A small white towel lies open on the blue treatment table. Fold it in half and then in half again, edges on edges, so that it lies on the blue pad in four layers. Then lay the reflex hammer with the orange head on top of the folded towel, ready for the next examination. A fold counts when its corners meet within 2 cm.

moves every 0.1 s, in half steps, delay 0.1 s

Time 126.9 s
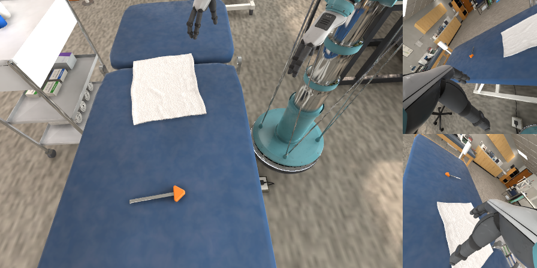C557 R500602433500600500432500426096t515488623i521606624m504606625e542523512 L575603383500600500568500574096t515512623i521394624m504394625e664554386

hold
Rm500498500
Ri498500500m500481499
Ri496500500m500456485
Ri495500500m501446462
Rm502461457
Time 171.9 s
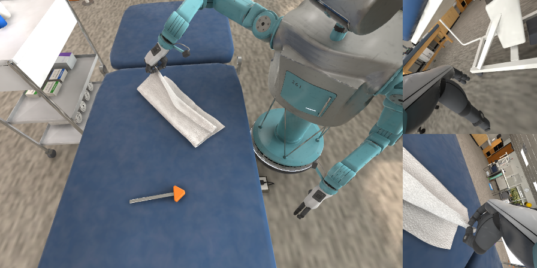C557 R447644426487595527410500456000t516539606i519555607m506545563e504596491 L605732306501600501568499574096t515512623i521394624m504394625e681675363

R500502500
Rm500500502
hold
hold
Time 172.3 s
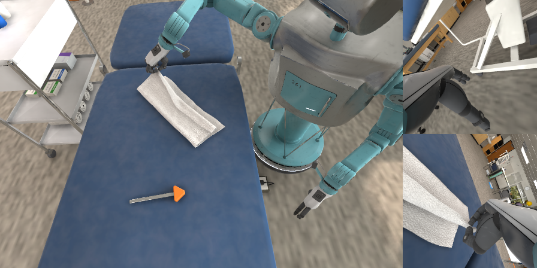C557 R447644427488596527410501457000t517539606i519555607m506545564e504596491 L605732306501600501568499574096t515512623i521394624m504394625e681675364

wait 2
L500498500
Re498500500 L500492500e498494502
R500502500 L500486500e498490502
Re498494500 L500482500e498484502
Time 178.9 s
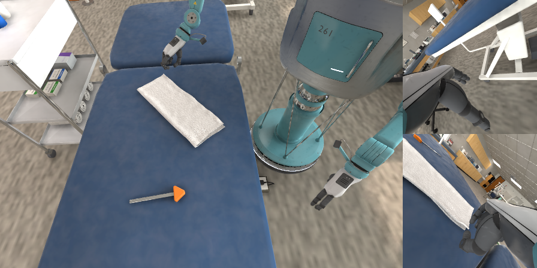C557 R459650439478597488427475436012t517528607i517566608m506544574e512557501 L605687306500600501568499574096t515512623i521394624m504394625e680634365

R500450500
R500468500
hold
hold
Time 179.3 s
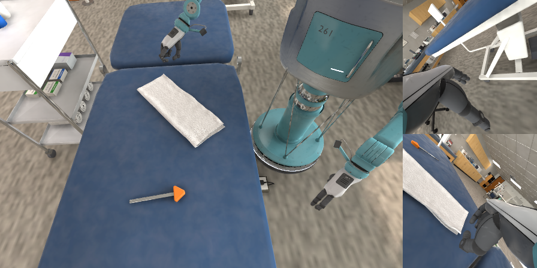C557 R459641439478597488427475436012t517528607i517566608m506544574e514547500 L605687306500600501568499574096t515512623i521394624m504394625e680634365

hold
hold
Re506514511
Re512520521
Re511522518
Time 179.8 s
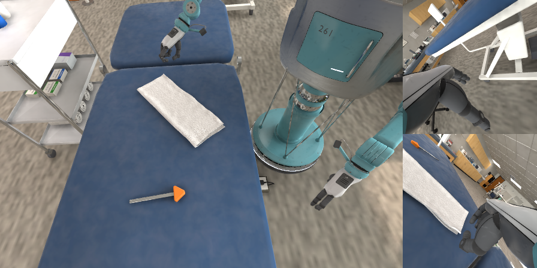C557 R459641439478597488427475436012t517528607i517566608m506544574e514548501 L605687306500600501568499574096t515512623i521394624m504394625e680634365

R500500500e510518514
Re510516514
Re508516512
Re506516509
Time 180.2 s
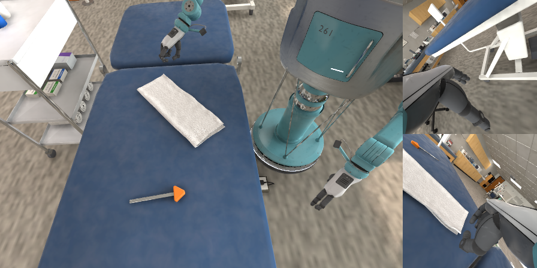C557 R459641439478597488427475436012t517528607i517566608m506544574e516552505 L605687306500600501568499574096t515512623i521394624m504394625e680634365

Re510516512
hold
Re508516510
hold
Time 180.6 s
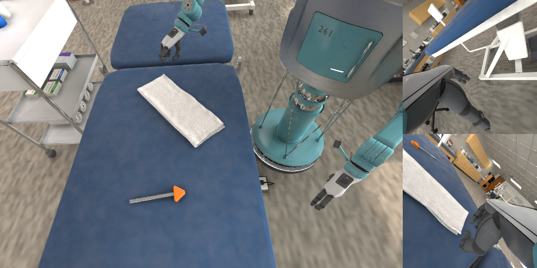C557 R459641439478597488427476436012t517528607i517566608m506544574e518555507 L605687306500600501568499574096t515512623i521394624m504394625e680634365

Re508518510
hold
Re508518510
Re508518510
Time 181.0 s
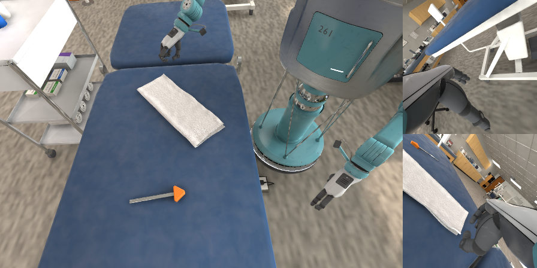C557 R459641439478597488427476436012t517528607i517566608m506544574e520558509 L605687306500600501568499574096t515512623i521394624m504394625e680634365

Re512518512
hold
Re508516510
Re510520510
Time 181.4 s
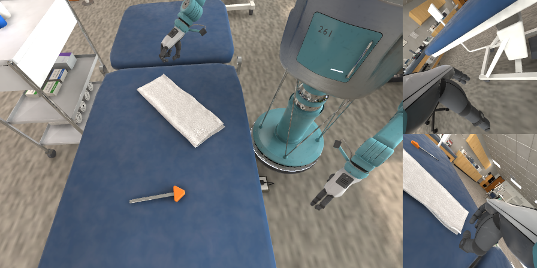C557 R459641439478597488427476436012t517528607i517566608m506544574e521561511 L605687306500600501568499574096t515512623i521394624m504394625e680635365

Re513524509 Le500500500
Re511522508 Le500498500
Re511522508 Le500496500
Re511520506
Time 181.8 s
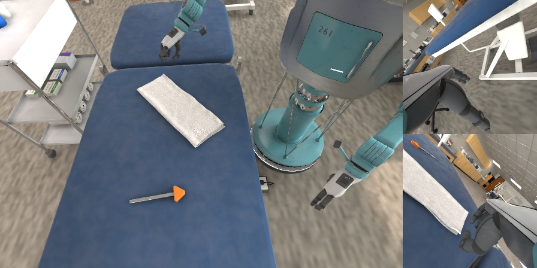C557 R459641439478597488427476436012t517528607i517566608m506544574e524566512 L605687306500600501568499574096t515512623i521394624m504394625e680634365

hold
hold
hold
R500500498500498500500
R502498492502494500500t499494501i499506500
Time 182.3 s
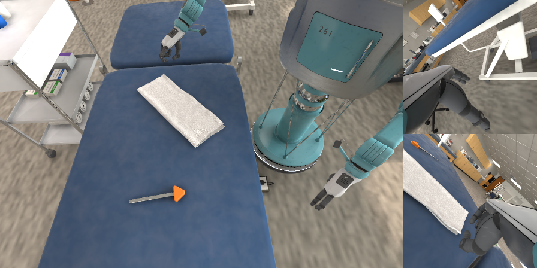C557 R459641439478597488427476436012t517528607i517566608m506544574e525568513 L605687306500600501568499574096t515512623i521394624m504394625e680634365

R505496485504488501500t499491501i499509500
R511494474504480499500i499507500
R515494464506476499500t500496499
R519494453508470500500
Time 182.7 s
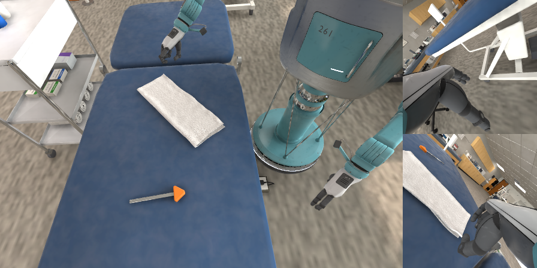C557 R461641436479597488433477429023t516520608i516574608m506544574e523566512 L605687306500600501568499574096t515512623i521394624m504394625e680634365

R523492443508466500500t500500499
R527492436508466500500
R527494432508466500500
R528496428508464500500
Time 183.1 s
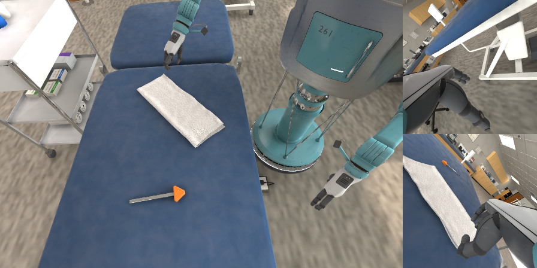C557 R465639425482598490451482415025t516519607i516574608m506544574e517564507 L605687306501600501568499574096t515512623i521394624m504394625e680634365

R531496424508464500500
R533496423508464500500
R533496421510464502500
R532498419510466502500e459500435
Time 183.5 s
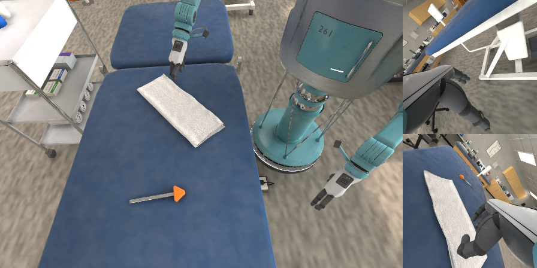C557 R472638409485598491475488404025t516519606i516574608m506544574e510565498 L605687306501600501568499574096t515512623i521394624m504394625e680634365

R532498417508466500500
R532496419508466500500
R536500419508466500500
R534500419508464500500
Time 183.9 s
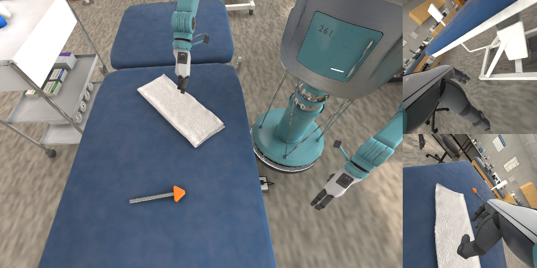C557 R479638392486599494500494400025t516519606i516574608m506544574e502565483 L605687306501600501568499574096t515512623i521394624m504394625e680634365

R534502419508464500500
R533502423508466500500
R531502424508466502500e486502412
R528500428510466502500
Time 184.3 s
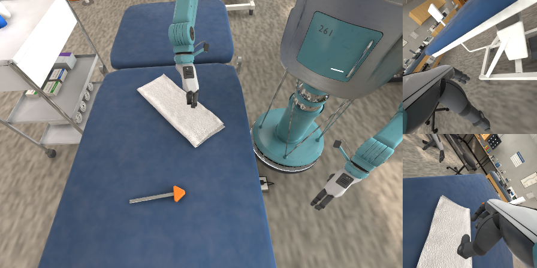C557 R486638375488599497525500403025t516519606i516574608m506544574e497567466 L605687306501600501568499574096t515512623i521394624m504394625e680634365

R528500430510466500500
R529502434508466500500
R526504440508466500500
R520502449508468502500
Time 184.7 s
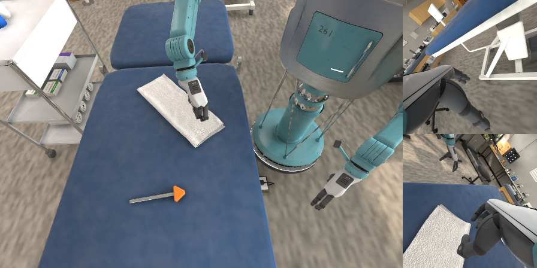C557 R492639361488599501549507413025t516519606i516574608m506544574e496569447 L605687306501600501568499574096t515512623i521394624m504394625e680634365

R518502457506474501500
R518502461504484501500
R515504462
R509502475500498500500
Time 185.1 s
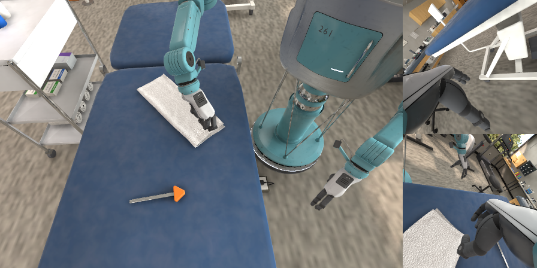C557 R497639351487599503564511424025t516519606i516574608m506544574e499571433 L605687306501600501568499574096t515512623i521394624m504394625e680634365

hold
hold
hold
hold
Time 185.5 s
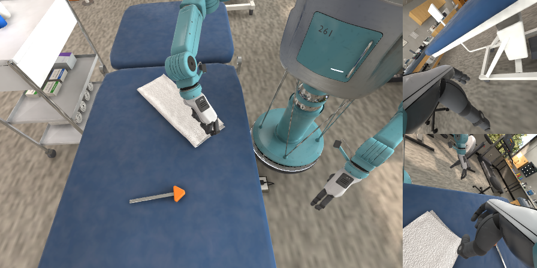C557 R498639348487599503565511425025t516519606i516574608m506544574e500572430 L605687306500600501568499574096t515512623i521394624m504394625e680634365

R500500500
L500504500
R500498500e496496501 L500510500e498508500
Re493498503 L500514500e498514500
Re491504504 L500518500e498520500
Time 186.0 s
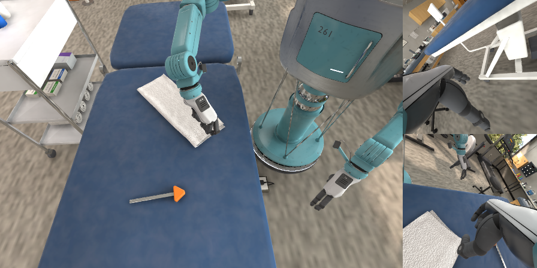C557 R498639348487599503565511425025t516519606i516574608m506544574e500571430 L605689306501600501568499574096t515512623i521394624m504394625e680635365

Re491510504 L500522500e498522500
R500498500e489512506 L500526500500500498500e498526498
Re487512506 L500528500e498528498
Re487514506 L500532500e500532498
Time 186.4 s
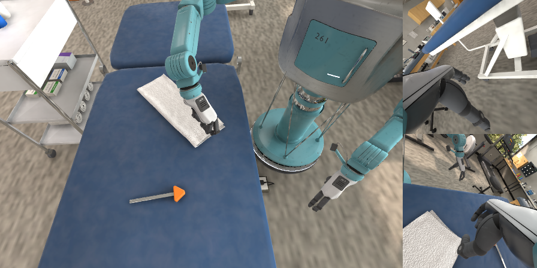C557 R498639348487599503565511425025t516519606i516574608m506544574e498573431 L605694306501600501568498574096t515512623i521394624m504394625e680639365

R500498500e486518508 L500536500e500534500
Re484520507 L500538500e500536500
Re485520505 L500540500e500538500
Re485520505 L500544500502500500500e500540500
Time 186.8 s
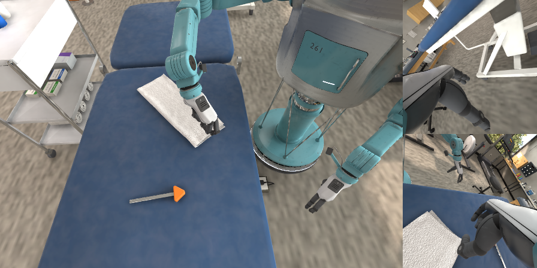C557 R498639348487599503565511425025t516519606i516574608m506544574e495577432 L605701306501600501568498574096t515512623i521394624m504394625e680646365

Re485522505 L500546500e500540500
Re485524505 L500546500e500540500
Re485524505 L500546500e502540500
Re485526503 L500546500e500540500
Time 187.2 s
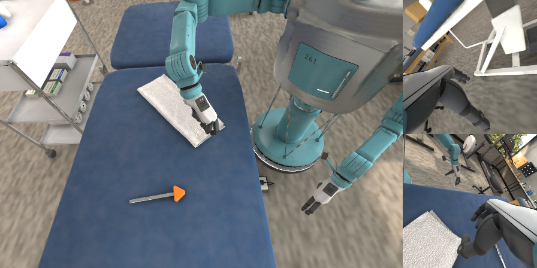C557 R498639348487599503565511425025t516519606i516574608m506544574e492581433 L606711306501600502568498574096t515512623i521394624m504394625e680655365

Re485526503 L500546500e500540500
Re485526501 L500544500e500540500
Re485526501 L500544500e500540500
Re485528501 L500544500e500538500
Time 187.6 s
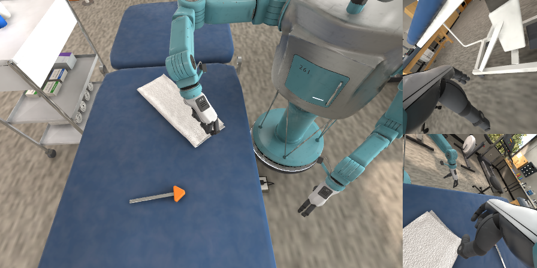C557 R498639348487599503565511425025t516519606i516574608m506544574e489587434 L605721306501600502568498574096t515512623i521394624m504394625e680663365

Re488528500 L500540500e500536500
R500500500e488526500 L500536500e502534500
R500502500e488526498 L500536500e502534500
Re488526498 L500532500e502534500
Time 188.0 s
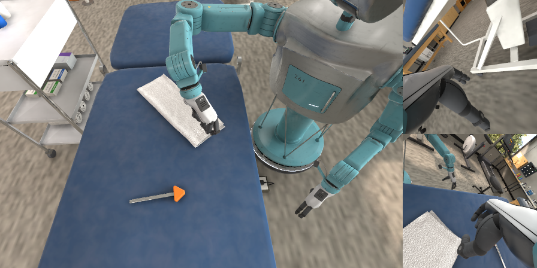C557 R498639348487599503565511425025t516519606i516574608m506544574e486592434 L605729306501600502568498574096t515512623i521394624m504394625e680671365

Re490522498 L500528500e502530500
Re492518498 L500524500e500524500
R500502500e494514497 L500520500e500518502
Re494512497 L500518500e500514502
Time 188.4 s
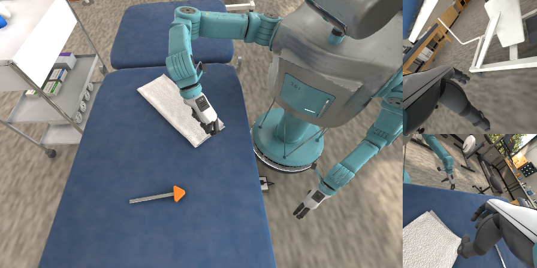C557 R498639348487599503565511425025t516519606i516574608m506544574e484597433 L605735306501600502568498574096t515512623i521394624m504394625e680678365

L498514500e500512502
L498508498498500502500e500508502
hold
hold
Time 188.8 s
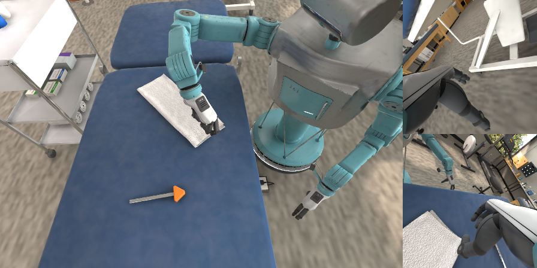C557 R498639348487599503565511425025t516519606i516574608m506544574e483599433 L605737306501600501568499574096t515512623i521394624m504394625e680680365

hold
hold
R505514505
R512526512
R515542517
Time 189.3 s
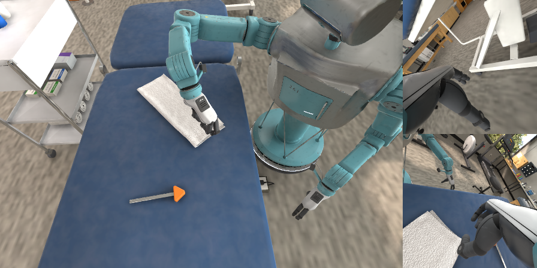C557 R498640348487599503565511425025t516519606i516574608m506544574e483600433 L605737306501600501568499574096t515512623i521394624m504394625e680680365

R515552517
R511560514
R510562512
R507556507e498516508
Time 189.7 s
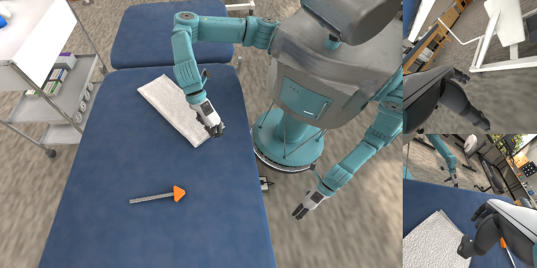C557 R501650352487599503565511425025t516519606i516574608m506544574e482604437 L605737306501600501568499574096t515512623i521394624m504394625e680680365

R504544503
R502528500
R502518502
R500510502
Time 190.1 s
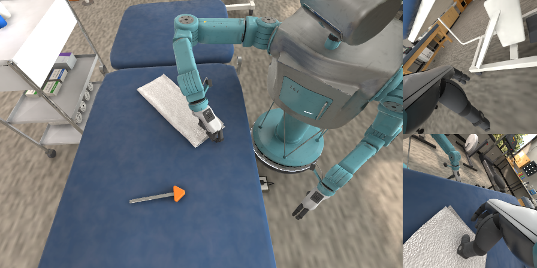C557 R502660353487599503565511425025t516519606i516574608m506544574e482607438 L605737306501600501568499574096t515512623i521394624m504394625e680680365

R500504500
hold
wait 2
R500502500
R500506500
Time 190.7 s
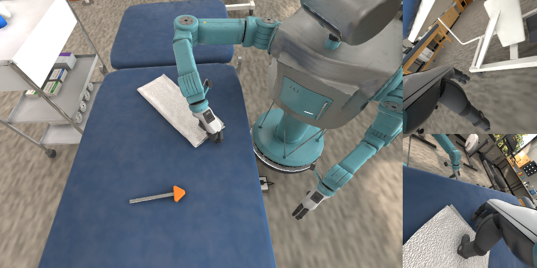C557 R502661353487599503565511425024t516520606i516574608m506544574e482608438 L605737306501600501568499574096t515512623i521394624m504394625e680680365

R500508500
R500508500
hold
Ri500501501
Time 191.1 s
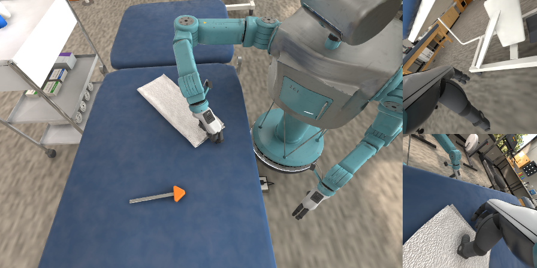C557 R502661353487599503565510425024t516519606i517574607m506544574e482608438 L605737306501600501568499574096t515512623i521394624m504394625e680680365

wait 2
R497506504t500503500i500499501
R495508507t500502500i500498500m500500499
R494508509t500504499i500496499m500500497
R492508509i500496499
R492508509t501505499i501494499m500500497
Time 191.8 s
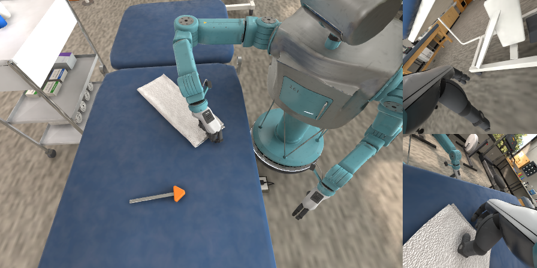C557 R502662353487599502565510425021t516522606i517572606m506544573e482608439 L605737306501600501568499574096t515512623i521394624m504394625e680680365

R492508509t501503500i501497500m500500497
R494508509t501504500i501496500m500500497
R494508509t501504500i500496500m500500497
R492508509t501503500i500496500m500500497
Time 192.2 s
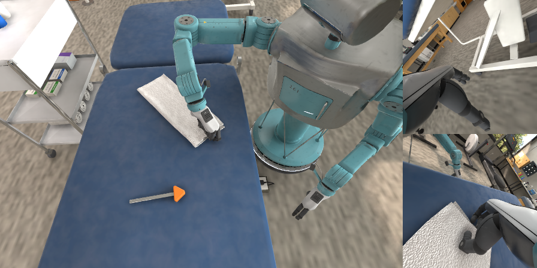C557 R500662355487599502565510425012t517528604i518567605m506544569e482609440 L605737306501600501568499574096t515512623i521394624m504394625e680680365

R492508509t501503500i500496500m500500497
Rt501503501i500496501m500500497
Rt501503501m500500497
Rt501503501i500496500m500501498
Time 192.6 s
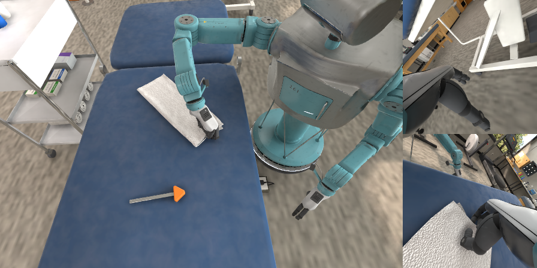C557 R499662356487599503565510425005t517533603i518561605m506544565e482609442 L605737306501600501568499574096t515512623i521394624m504394625e680680365

Rt501503500i501496500m500501498
Rt501504500i501496500
Rt501504500i501496500
Rt501504500i500496500
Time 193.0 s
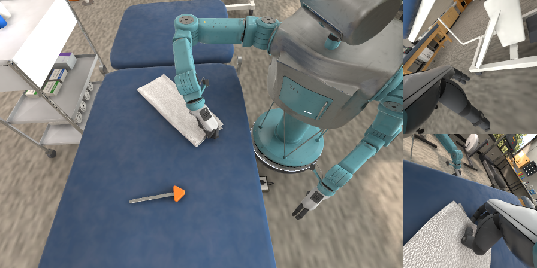C557 R499662356487599503565511425000t518536604i519558605m506545563e482609442 L605737306501600501568499574096t515512623i521394624m504394625e680680365

Ri500496499
Rt501505499i500496499
Ri501496499
R498498502
R497482504i501496499
R495458507t501505499i501495498
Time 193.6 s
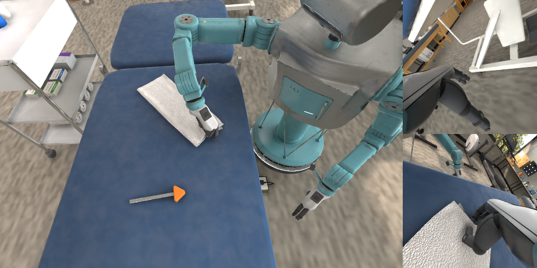C557 R499661356487599503565511425000t518538604i519556606m506545562e482609442 L605737306501600501568499574096t515512623i521394624m504394625e680680365

R490436510498500500500
R482428517498500498500i500495498
R475426526498500498500t500505498e505474527
R469426535498500498500e506474532
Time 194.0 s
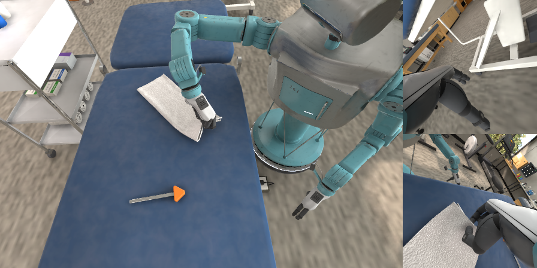C557 R496648359488599502565509425000t518539605i519555607m506545562e482606444 L605737306501600501568499574096t515512623i521394624m504394625e680680365

R464430540498500498500
R459438545498500498500i501494497
R454446550498500498500
R449452555t501506498
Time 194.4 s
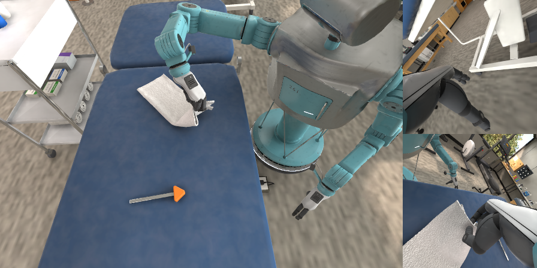C557 R489634368489599500565507424000t518539605i519555607m506545562e484602451 L605737306501600501568499574096t515512623i521394624m504394625e680680365

R446460557498500498500
R446468559
R444474560e507496526
R441482562500500500500e508496524
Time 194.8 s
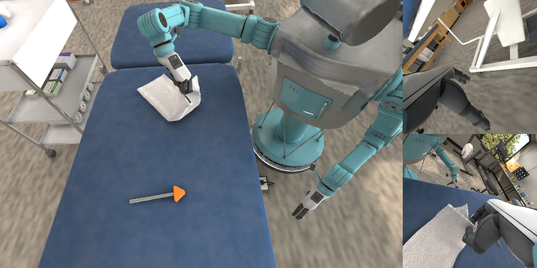C557 R477626380491600498565505424000t518539605i519555607m506545562e485602458 L605737306501600501568499574096t515512623i521394624m504394625e680680365

R441492564498500498500e509502528
R441502564
R441514564
R443524562500500500500
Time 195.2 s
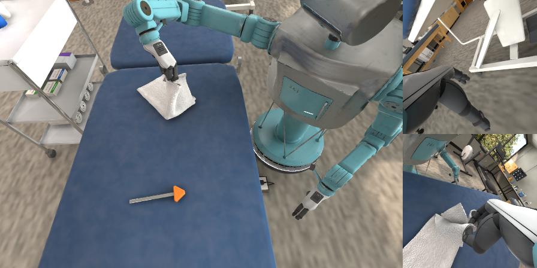C557 R465625393492600497565503424000t518539605i519555607m506545562e487602463 L605737306501600501568499574096t515512623i521394624m504394625e680680365

R446534561498500500500
R449542555
R454546548500500498500
R461544541500500498500
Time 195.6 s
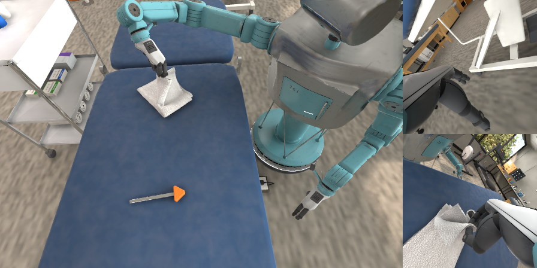C557 R454632405493600496565502424000t518539605i519555607m506545562e488605467 L605737306501600501568499574096t515512623i521394624m504394625e680680365

R472538531
R482524521
R492510509500500500500
R498502502
